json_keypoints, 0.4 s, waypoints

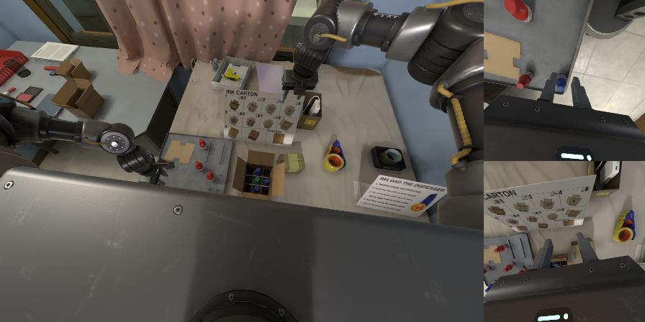R 644 -121 390, 26 0 -97, 11 -99 3, 46. L 284 383 192, 0 0 -100, -100 0 0, 29. Base. Camera 110 9 874, 41 6 -91, 14 -99 0
{"right": {"points": [613.2, -120.9, 505.8, 640.6, -88.2, 388.9, 647.7, -153.9, 390.9]}, "left": {"points": [284.3, 383.3, 311.6, 259.7, 383.0, 191.7, 308.2, 383.1, 191.5]}, "base": [0.0, 0.0, 0.000]}

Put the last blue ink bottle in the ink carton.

{"right": {"points": [613.2, -121.5, 505.9, 640.5, -88.9, 388.9, 647.7, -154.5, 390.9]}, "left": {"points": [276.3, 463.5, 255.1, 251.9, 463.4, 135.1, 300.4, 463.3, 135.1]}, "base": [-0.1, 0.0, 0.000]}
